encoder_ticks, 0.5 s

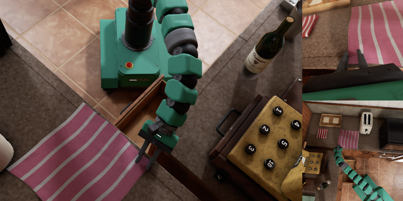R joints 9 27 -8 2 -38 18 -124, 944 -92 919, 63 -46 -63, -58 -81 0, 27. Torso joints 246. Camera 1171 -200 1874, -41 14 -90, 8 99 12
2148,2355,1954,2073,1617,2258,642,27,246

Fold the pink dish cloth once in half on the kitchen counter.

2149,2353,1954,2074,1619,2258,642,27,246
